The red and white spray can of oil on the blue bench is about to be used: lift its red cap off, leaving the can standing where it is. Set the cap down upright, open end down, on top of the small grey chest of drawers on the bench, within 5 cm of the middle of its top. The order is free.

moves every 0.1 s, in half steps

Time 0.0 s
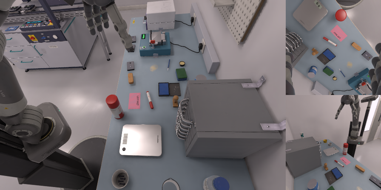C554 R469566360500600500433500574152t500408676i530590678m500590678r470590678e389545329

hold
Ri500503499r500503499
Ri500513494r500513494
Ri500520490r500520490
Ri500528482r500528482
Ri500522485r500522485
Ri500515489r500515489
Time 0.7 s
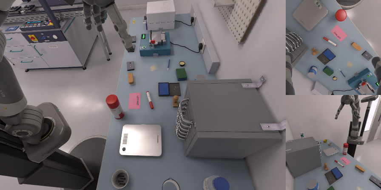C554 R469566360500600500433500574152t500407676i530617663m500590678r470617663e389545329

Ri500508494r500508494
R500500500
hold
hold
Re504500490
hold
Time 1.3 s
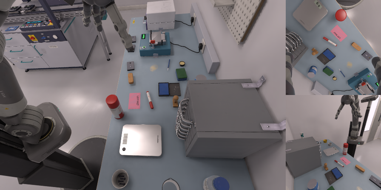C554 R469566360500600500433500574152t500407676i530624658m500590678r470624658e389545328

Re507502485
hold
Re507502485
hold
Re510502485
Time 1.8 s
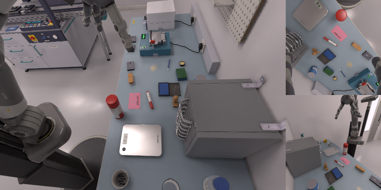C554 R469566360500600500433500574152t500407676i530624658m500590678r470624658e391546325

hold
Re511504483
hold
Re511504483
Re513504482
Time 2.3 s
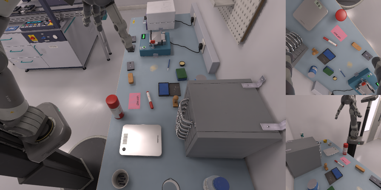C554 R469566360500600500433500574152t500407676i530624658m500590678r470624658e393547320

Re512506484
Re512506484
Re514506485
Re514506485
Re513506487
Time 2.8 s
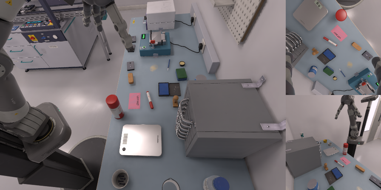C554 R469566360500600500433500574152t500407676i530624658m500590678r470624658e397548316

Re515508488
Re516508486
Rt500507500m500494500
R498504499500502500500t500512500m500488500
R493508500501504498500t500511500m500489500
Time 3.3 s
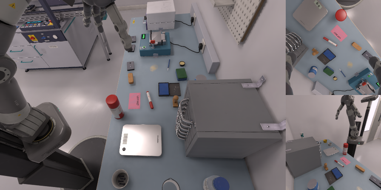C554 R469567360500600500434500575142t500416677i530624658m500581679r470624658e399549313

R491514499500506496500t500510499m500490499
R489520498502510494500t500508499m500490499
R486524500500514493500t500507500m500489500
R483530501501516491500t500506500m500490500e478498453
R478534501502516489500t500507500m500494500e476500445
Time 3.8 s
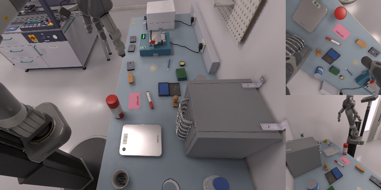C554 R465574360508600499443505582117t500426676i530624658m500566678r470624658e394548303

R478538498503518488500t500507500m500496500
R475540498503520488500t500498500m500497500
R471544501503522488500t500505501i500499501m500485501r500499501
R471548501504524486500t500502499i500501499m500499500r500501499
R469552500502526485500t500505499m500502500
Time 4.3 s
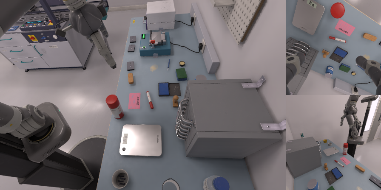C554 R458586360521598499463509592103t500432676i530623658m500558679r470623658e387549288

R468554499502528485500e501520446
R467554500502528485500i500502498r500502498e525534442
R469556500502526485500m500502500e537540450
R468558501502528485500e525532464
R466558502502528485500e522526473
